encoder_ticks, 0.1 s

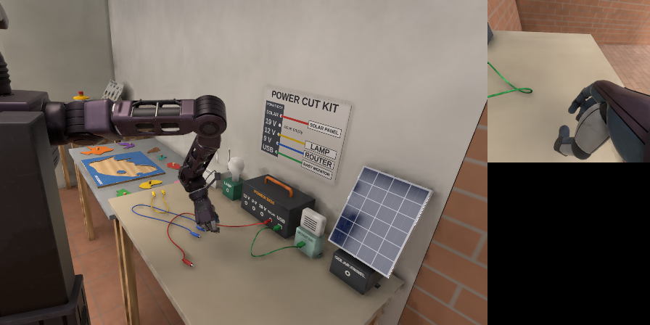R joints 56 110 -117 120 -122 70 48, 50 -520 86, 9 -50 -86, -96 19 -21, 12, tips 14 22 91, 14 57 92, 5 37 62, -9 34 56, -18 32 50. Torso joints 780. Base. Camera -704 -303 639, 87 -33 -37, -33 -94 8
2687,3302,720,3409,662,2842,2589,12,14,22,91,14,57,92,5,37,62,-9,34,56,-18,32,50,780,0,0,2048

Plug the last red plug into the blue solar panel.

2655,3215,731,3399,802,2869,2743,12,15,23,91,14,57,92,5,36,61,-9,34,56,-18,33,49,785,0,0,2048
